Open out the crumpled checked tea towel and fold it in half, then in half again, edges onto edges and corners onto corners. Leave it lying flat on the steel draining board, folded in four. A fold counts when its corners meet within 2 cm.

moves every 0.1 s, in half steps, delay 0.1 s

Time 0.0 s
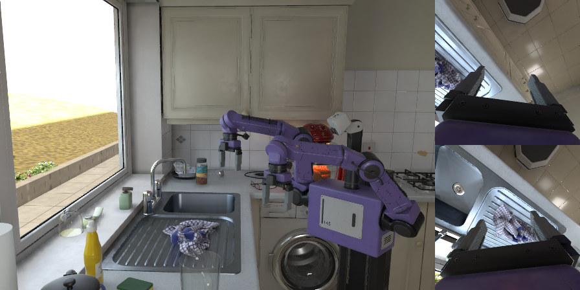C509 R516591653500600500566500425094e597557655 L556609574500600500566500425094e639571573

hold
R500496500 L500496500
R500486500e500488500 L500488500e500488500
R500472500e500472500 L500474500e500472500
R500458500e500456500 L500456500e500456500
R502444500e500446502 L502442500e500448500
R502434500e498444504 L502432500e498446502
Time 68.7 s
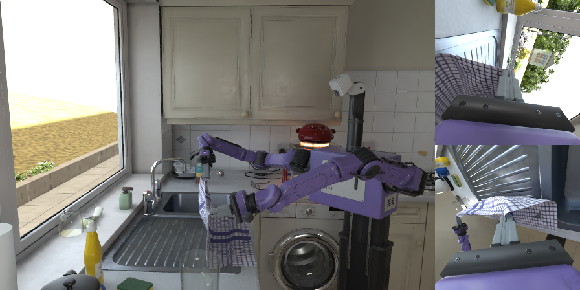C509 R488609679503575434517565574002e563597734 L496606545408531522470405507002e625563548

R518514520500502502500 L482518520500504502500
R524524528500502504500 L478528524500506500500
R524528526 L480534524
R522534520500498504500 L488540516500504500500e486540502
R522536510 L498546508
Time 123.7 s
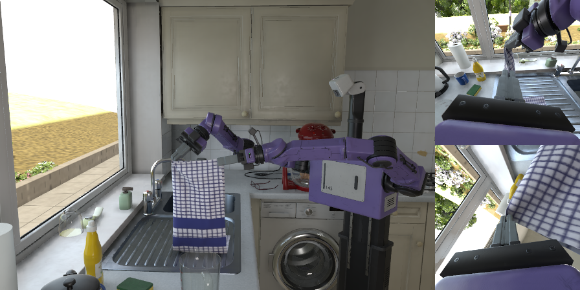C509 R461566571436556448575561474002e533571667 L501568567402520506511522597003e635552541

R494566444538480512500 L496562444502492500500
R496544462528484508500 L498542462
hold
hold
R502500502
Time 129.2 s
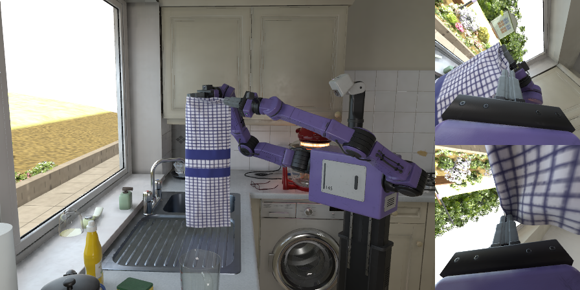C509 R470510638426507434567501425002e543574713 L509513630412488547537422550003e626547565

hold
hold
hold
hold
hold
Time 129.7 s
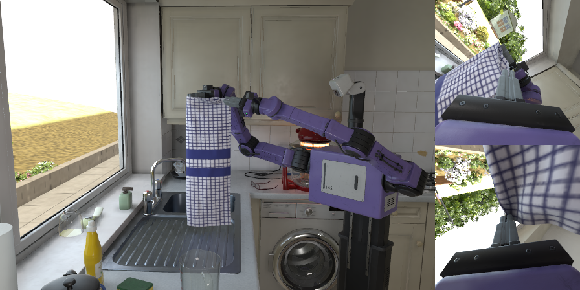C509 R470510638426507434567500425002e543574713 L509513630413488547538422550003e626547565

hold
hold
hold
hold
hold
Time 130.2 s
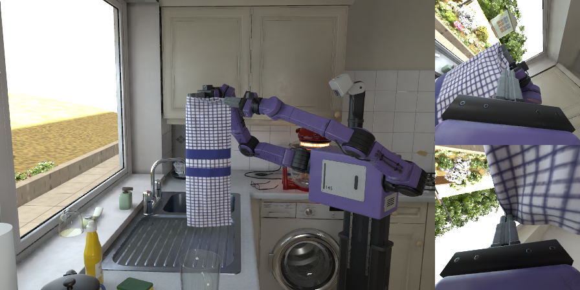C509 R470510638426507434567500425002e543574713 L509513630413488547538422550003e626547565

hold
hold
hold
hold
hold
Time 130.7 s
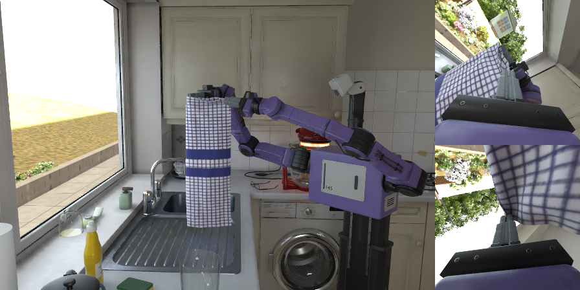C509 R470510638426507434567500425002e543574713 L509513630413488547538422550003e626547565

hold
hold
hold
hold
hold
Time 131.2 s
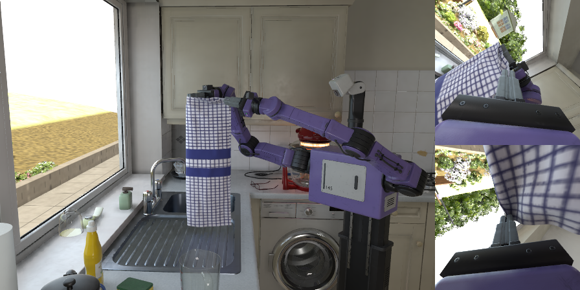C509 R470510638426507434567500425002e543574713 L509513630413488547538422550003e626547565

hold
R500510482502500500500 L498512482506498496500
R498522466504500498500 L496524464512496490500
R496532450 L494534448518496486500e510502464
R494534442506500498500 L494538440518494484500e510508460
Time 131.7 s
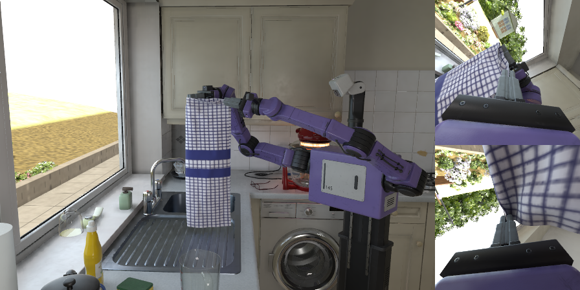C509 R470511637426507434567501425002e542574713 L508514629412488546536420548003e626547564

R493532434508500498500 L493536432514492484500
R493530428510500498500 L493532428508488484500
R491528422512500498500 L493528422502484484500
R491528416516498500500 L493528416498480484500
R491536412522496500500e476490440 L491538412496478482500e516498472
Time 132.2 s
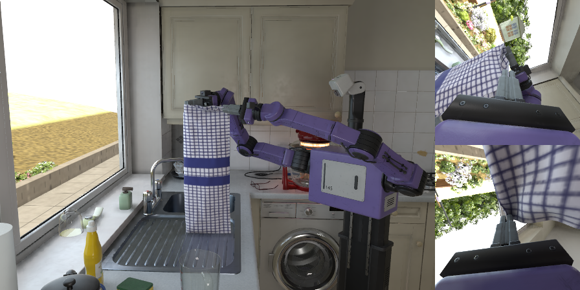C509 R468518624426512434567504426002e540573708 L507521615408494540524413543003e629548556

R489548410526496502500 L491550410494480482500e516504468
R489564408532494502500 L491566410492480484500e516508464
R487576408536492502500 L491576410490482484500e516510462
R489582408538492502500 L491580410490482484500e516512464
R489586410540492502500 L493582410490482484500e514514466
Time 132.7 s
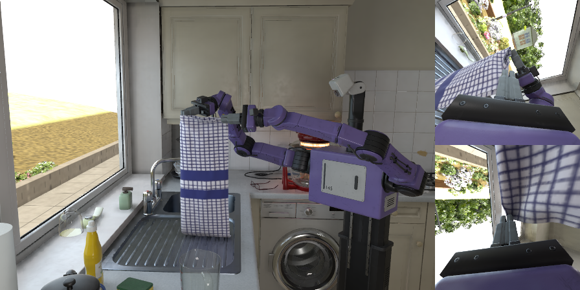C509 R466528606428524435569518430002e535571696 L505531598404506527508413549003e632548550

R491586410540490504500 L493584412490482486500e512516468
R489586412542490504500 L493586414488484488500
R491586416542486508500 L491586418480488490500
R489586422544484510500 L493584424472492494500
R491588426544482512500 L493582428466496498500
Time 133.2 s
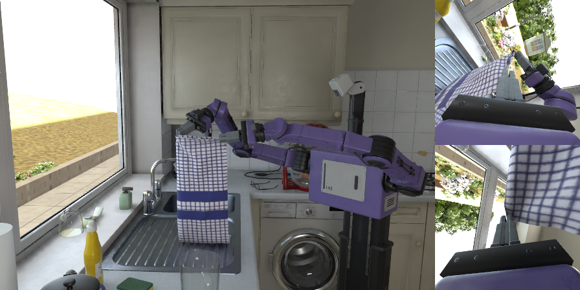C509 R463547587432542440574539445002e532570681 L503550579402517514494419558003e635552542

R491586428546482514500 L493582432464496498500e506528472
R491588428546482514500e499508426 L493582434464498498500
R491586428546482514500 L493582432464498498500
R491586428546480514500 L493582432462498500500
R491582430544480514500 L493580434462498500500
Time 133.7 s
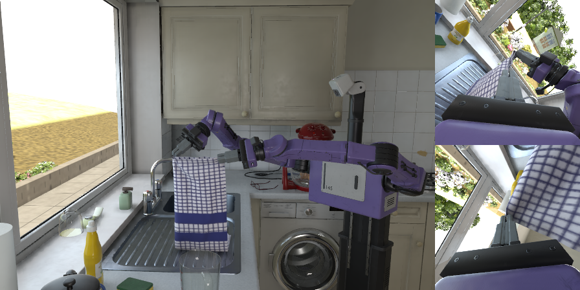C509 R461563573435554446575558468002e532571669 L501564566402520508492433574003e635556538

R491576436542478512500 L496572440464498500500
R494564444538478512500 L496562450468500500500
R496544462528484508500 L498542466478500500500
hold
hold
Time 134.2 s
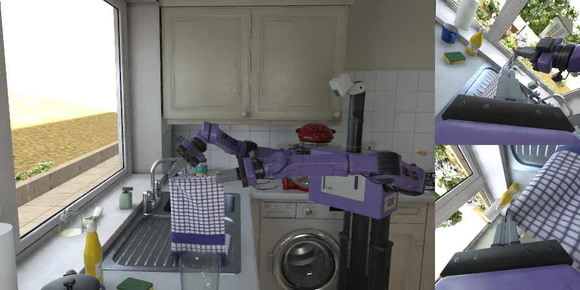C509 R459578561438563453573568496002e535571654 L500578555402521503492452587003e635562535

L500500498498500500500
L500500500
hold
hold
hold
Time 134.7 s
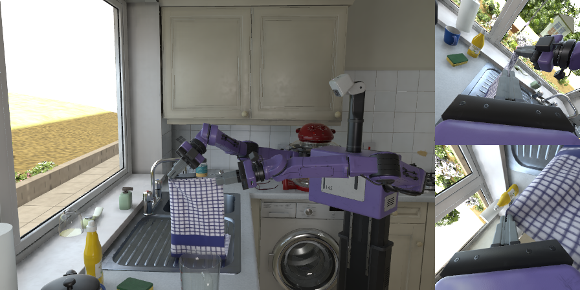C509 R459579560438564454572569499002e536571652 L500579554402521502492454588003e635563534

hold
hold
hold
hold
hold
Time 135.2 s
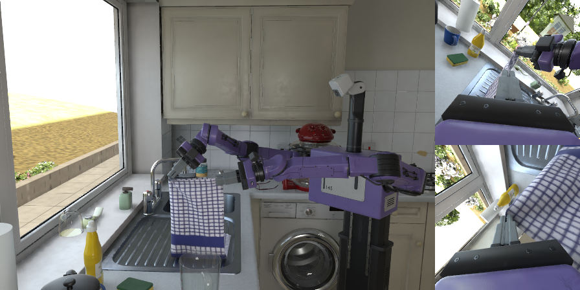C509 R459579560438564454573569499002e536571652 L500579554402521502492454588003e635563534

hold
R502516506512490508500 L502514510486504500500
R502532512522480514500e490520518 L504530520472506498500
R502546518532472520500 L506542528460510498500
R502552520534470520500 L506548532456510498500
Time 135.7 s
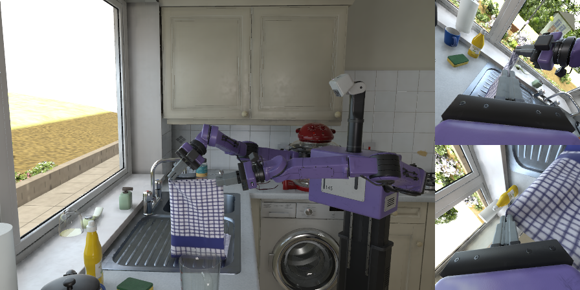C509 R459580561438564455570571505002e535572654 L500581555402521502493459591003e635563534

R502552522536468522500 L506548532454510496500
R504552522536468520500 L506548534454512496500
R504544530536468518500 L506540540456512496500
R504534540536468516500 L506530548460512496500
R504526550538468514500e490512536 L506522556462514496500
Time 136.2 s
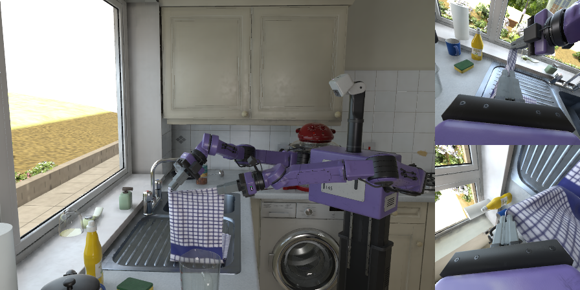C509 R460591565439567457556575537002e533576660 L501591562403524502500489599003e634564535

R504520556538466512500 L506516560462514496500
R502516558540466510500 L507512564462514496500e488480526
R502516560540466510500 L509512564464514496500e488478528
R504520560538466510500 L509518564466516496500
R504524562538466508500 L508522562470516496500
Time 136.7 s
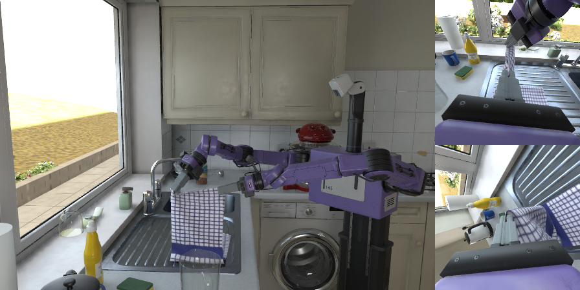C509 R461595576443573462538565566002e531578667 L502594574404527505509515598003e631561540

R505530564538466508500 L508528562472516494500
R505532566538466506500 L508532562472516494500
R507534566538466506500 L508532562472516492500
R505534566538466506500 L508536562474518492500
R505544566538464504500 L510544562476516492500
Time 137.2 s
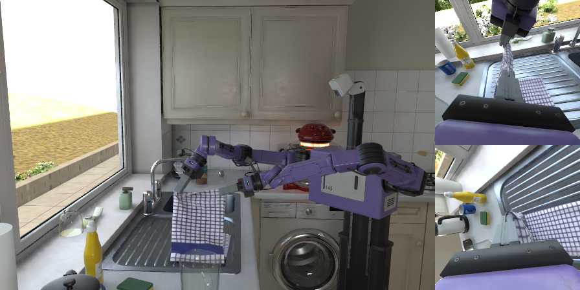C509 R462601588448579468516546587002e531579676 L503599586405531510520534592003e628557547

R505556568538464502500 L510556562478516494500
R505568570538462500500e502524542 L510566562478516494500
R505574570538464500500 L510572562478516494500
R503578570536464498500 L510576560480516492500e476528524
R503582566532466498500 L510580556482516492500e476544514
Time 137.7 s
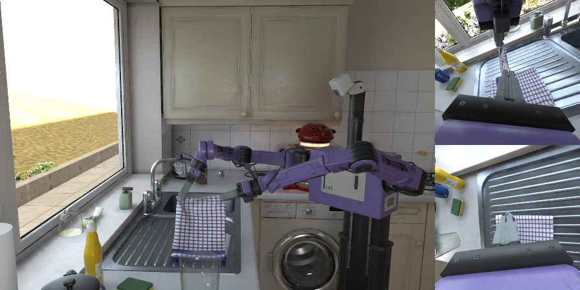C509 R464611601454586476492522597002e531582685 L504610598408537514532547582003e624558554

R502588562528468496500 L512584552484514492500e478560504
R502592558526472496500 L512586548486514492500e478564504
R500594556526472496500 L510588544488514492500e480564506
R500590552524474496500 L510584540488512492500e482568504
R498566540 L510564530
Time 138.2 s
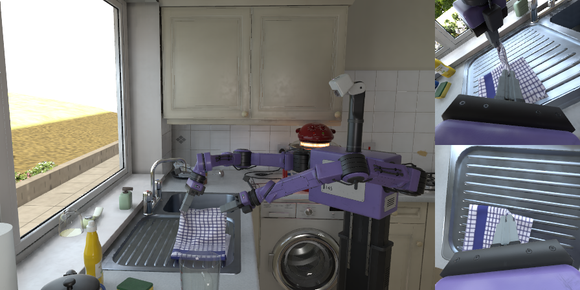C509 R466629612462591484471504596002e532587691 L505626609411542519541555573003e619570557

R496538526510490500500
L510514506498502496500
L510504500
hold
hold
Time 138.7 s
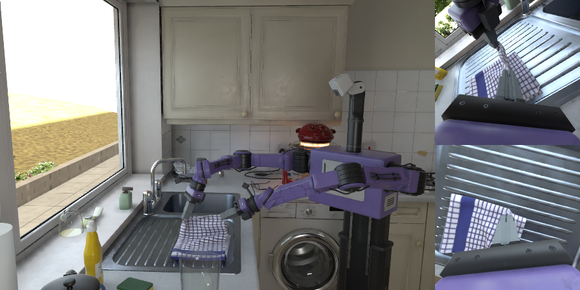C509 R467637617465593488464499593002e533588693 L506634613413545520545557569003e617576558

R490498504
R490496504500500500500
R496482502500500488500
R500468498502502472500
R506454496502502460500
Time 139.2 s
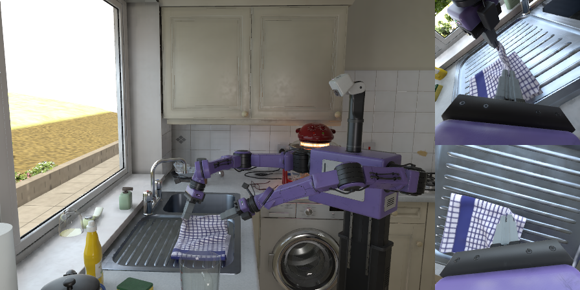C509 R467636617469594488464500593002e532588692 L506634613413545520545557569003e617576558

R510448494500502452500
R512440492492502452500
R512432492484504452500
R514426492478504454500
R514428492476506456500
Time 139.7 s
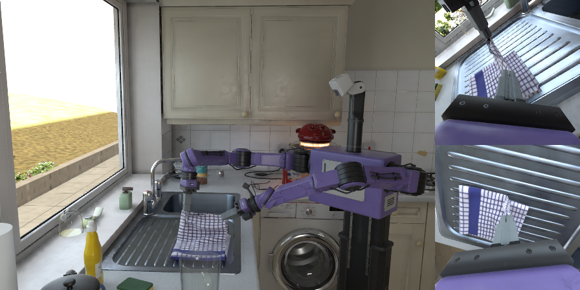C509 R469627616496599485467513594002e531584682 L506635612413546520546556569003e617575557

R510446494482504468500
hold
hold
hold
hold
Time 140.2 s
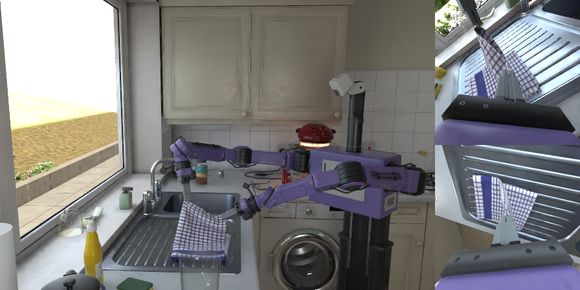C509 R471617615516595474474529592002e531580675 L506634612413546520546556569003e617575557

hold
hold
hold
R496486478494508512500e498506512 L500470478508494504500
R492474458488516522500 L498440458516488506500
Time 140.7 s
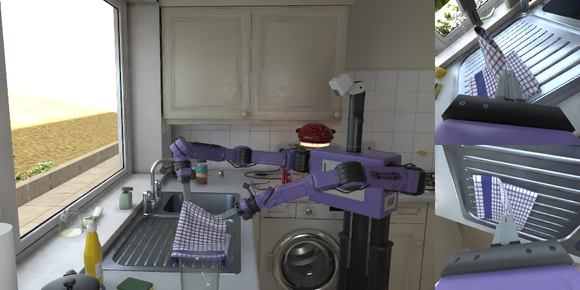C509 R471617615516595474474529592002e531580675 L506634612413546520546556569003e617575557

R490462440482522532500 L498416438522484506500
R489456432480522536500 L497406432522484506500
R489452430478524538500 L497404430524482506500
R487448428478524536500 L495404430524482508500e532476454
R487440422478526536500 L495404424526480510500
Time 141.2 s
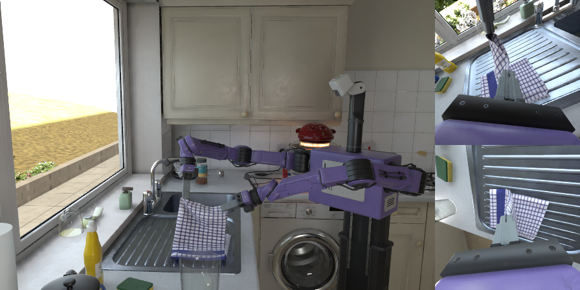C509 R469611605494593464479534592002e531580680 L506620602410540517537548580003e622570549

R489432414480526534500 L495404418526480512500
R491426408480528534500 L495404410526478514500
R491422406480528532500e500482458 L493404408528478514500
R491424404480528532500 L493406408528480514500
R489428404478528530500 L493414408528480514500
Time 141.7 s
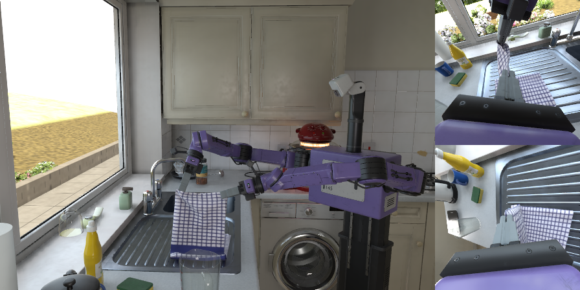C509 R466598588465583457487542590002e531577678 L505601585405531511521535591003e629567540

R489446398478526526500 L493434400532480512500
R487464392476522520500 L491456392536480508500e526522464
R487478388476518518500 L491472384538480506500
R487488388474518516500 L491482384538480506500
R487504400478514512500 L493500396534482504500
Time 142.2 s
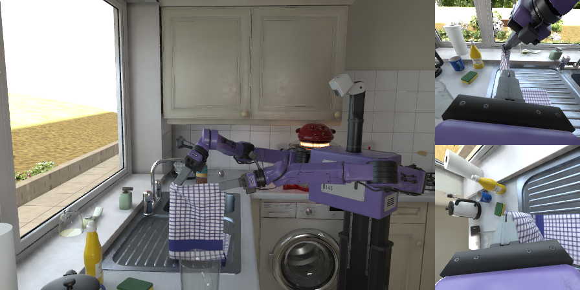C509 R464588568445569453495553585002e532574664 L503588565403523503507514599003e634568533

R489520416482512510500e515516428 L495518414530484502500
R491534436486508506500 L495532432524488498500
R494542456 L498542454518492496500
R496542486498502500500 L500542486508498496500
R498540516504500498500 L502540514496504494500
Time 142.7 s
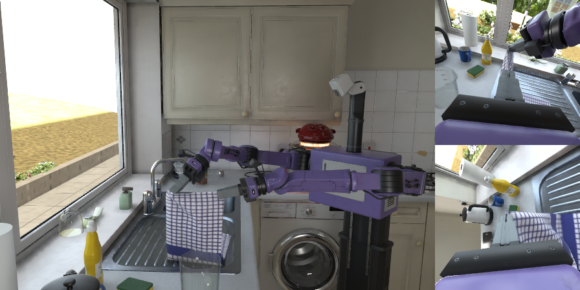C509 R462591551438560450497562578002e535576651 L501591548402522498497494600003e636573530

R502538536508498496500 L504536536488508494500
R502536546510498496500 L506534546486508494500
R502526536508498496500 L504524538488506496500
hold
hold
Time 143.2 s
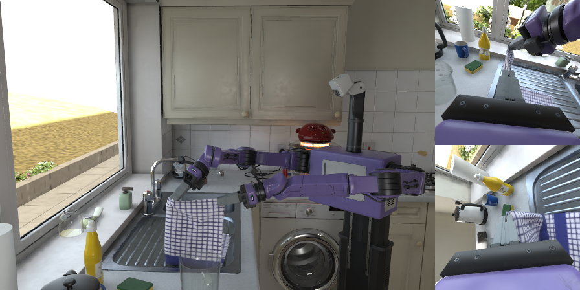C509 R462599556440563452498559580002e533578656 L501599554403525500500499600003e635575530

hold
hold
hold
hold
L502500502
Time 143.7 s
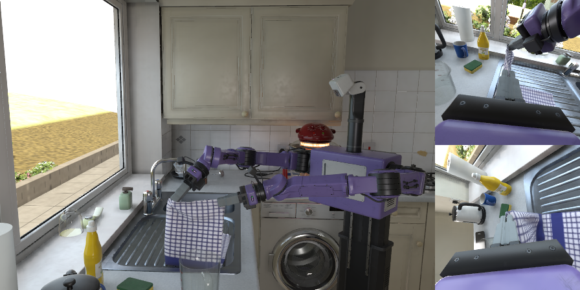C509 R462599556440564452498559581002e533578656 L502599554403526500500500600003e635575531

hold
hold
hold
hold
hold
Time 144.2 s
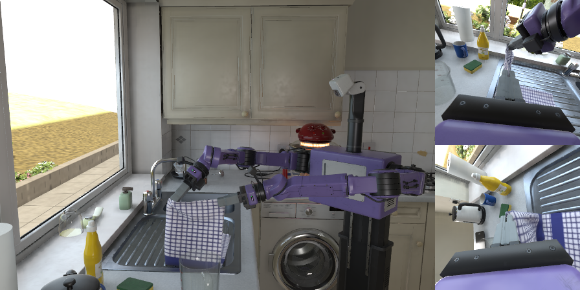C509 R462599557440564452498559581002e533578657 L502599554403526500500500600003e635575531

hold
hold
R496482502 L500482500
R496466506500498500500 L496466502500502502500
R494450508500496500500 L494452502
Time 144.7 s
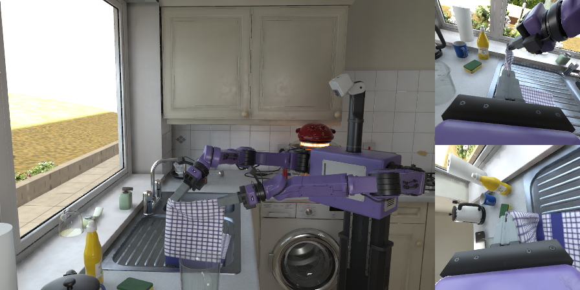C509 R462599557440564452498559581002e533578656 L502599554403526500500500600003e635575531

R494444510e502486496 L494446504500502504500e502474508
R494442508500496502500 L494444504500502504500
R494446508500496502500 L494448504500502504500
R496462504 L496460502500502504500
hold
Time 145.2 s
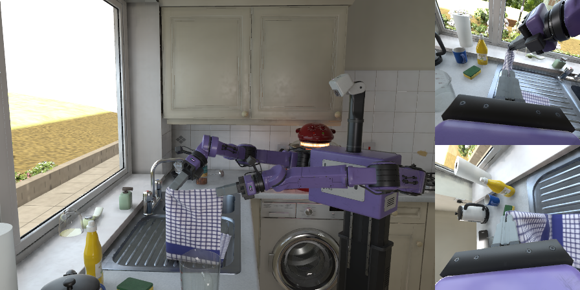C509 R461589558441564451496558581002e534575656 L500589555403523502502500600003e634569533

hold
R500496500
hold
hold
hold
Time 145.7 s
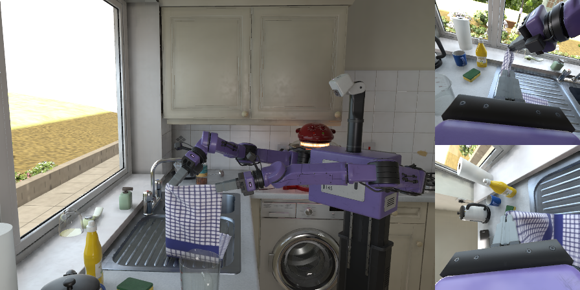C509 R461586559441564450495558581002e534574656 L500586555403522502502500600003e634568533

hold
hold
R498498502
hold
hold
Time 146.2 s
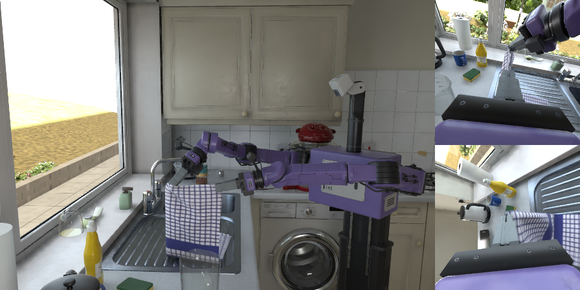C509 R461586559441564450495558581002e534574656 L500586555403522502502500600003e634568533

hold
hold
R500500500
R500502500
R496516498 L498506498500502500500
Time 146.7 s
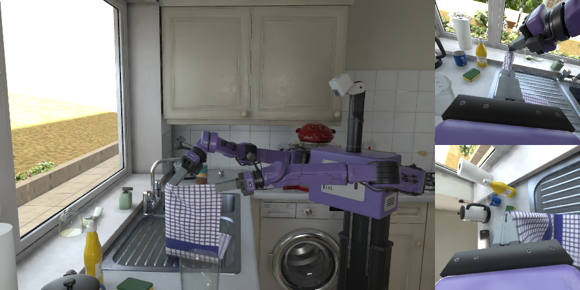C509 R461586559442564450495558581002e534573656 L500586555403522502502500600003e634568533

R492530498 L492510496500504500500
R488542496 L488516494500506500500
R486544496 L486516492
R490534496 L490512496500504500500
hold
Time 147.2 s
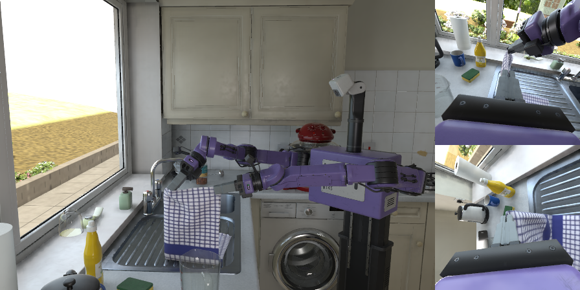C509 R459591558441564450495558581002e534575656 L498588554403522505505500600003e633568534

R498506500
hold
hold
L502500498
hold
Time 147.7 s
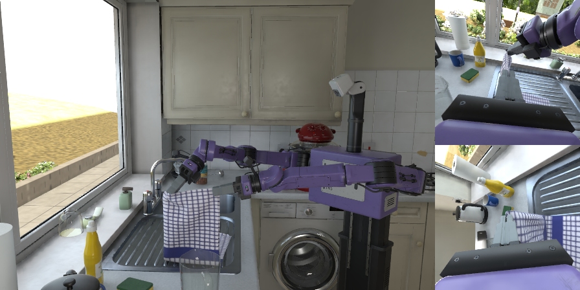C509 R459594558442564450495558581002e534576655 L497589554403522506506500600003e633568535

hold
hold
hold
L502498500
hold
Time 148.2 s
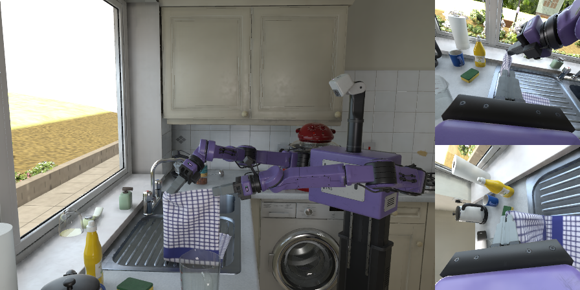C509 R459594558442564450495558581002e534576655 L497589554403522506506500600003e633569535

hold
hold
hold
hold
R502496530504498498500 L506498526490504498500
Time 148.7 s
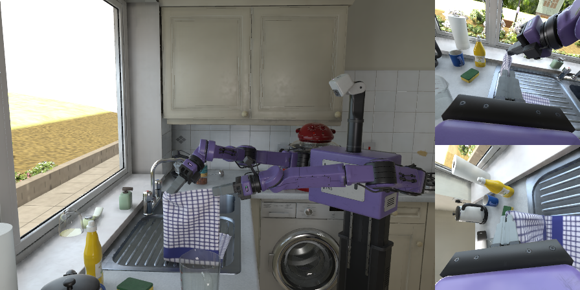C509 R459594558442564450495558581002e534576655 L497589554403522506506500600003e633568535

R506494558508494496500e488504556 L508498552480510496500
R511490584510490494500e483504574 L513498576472514496500
R513494596512488492500e487504582 L515502590468516494500
R515510600512484486500e489510582 L517518596466518494500
R517530602512478478500 L517536600462520492500
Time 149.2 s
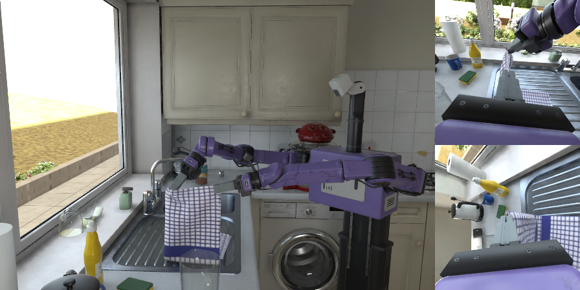C509 R460593569445568451493555583002e532577665 L499589563404525508512513598003e632565537

R517546602512474474500 L519552600462522492500
R517556602512472470500 L517560600462522492500
R517566600512472470500 L517572600464522492500e478504530
R519574596512470468500 L519582594468522492500
R519580592512470468500 L519590590472520492500
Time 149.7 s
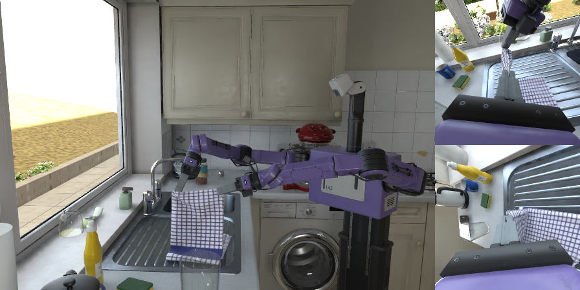C509 R463601589465579449488550586002e531580681 L502599583407532515526536589003e628562543

R517582586512470468500 L517592586474520492500
R515584578512474472500 L515590576476518494500
R515584570510476476500 L513588566480516494500
R512584562510480480500 L512586558484514494500
R512582556510482482500 L512586554484514494500
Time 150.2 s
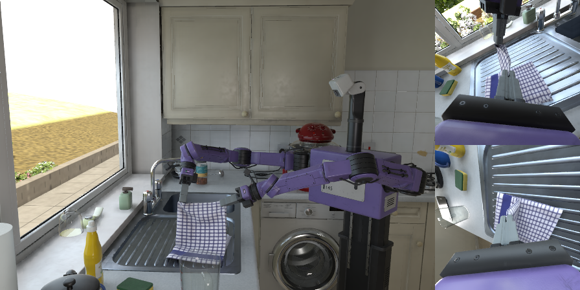C509 R466617606491587452482547587002e532585688 L505616600410540520539550577003e623567549

R510582556510482484500e502530506 L512586552486514494500e478544524
R510578554508484484500 L510582548486512496500
R506556540 L508560536490508496500
R504532522
R502510508502496498500
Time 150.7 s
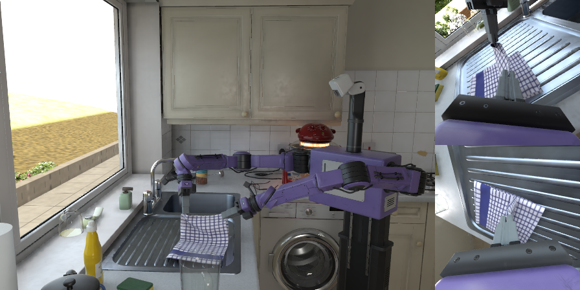C509 R468633616507590456477544587002e532590690 L507633610414545523547555569003e619575554

hold
L502500500
hold
R500500500
hold
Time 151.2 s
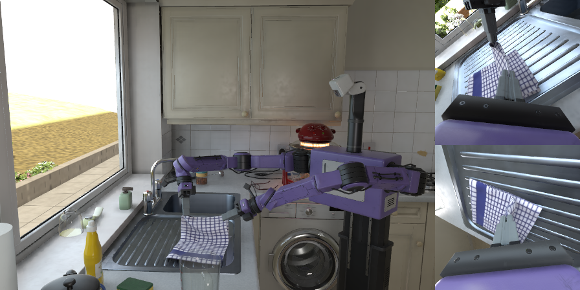C509 R468634617509590457476544587002e532590689 L507634611414546523548556568003e618575555

hold
hold
hold
R496466480498506506500 L496466482504496502500
R490434460494512512500 L492434464510492504500
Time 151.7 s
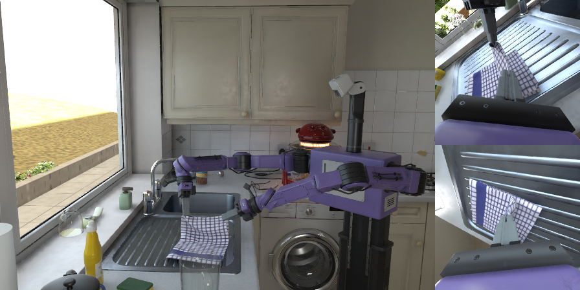C509 R468634617508590457476544587002e532590690 L507634611414546523548556568003e618575555

R488404444492516516500 L488406448514490506500
R487394436490518518500 L488396440516488506500
R487392432490520520500e498472480 L487394436518486506500
R485396428490522522500e498476474 L485394432520484506500
R483402420488526526500 L483398422524480506500
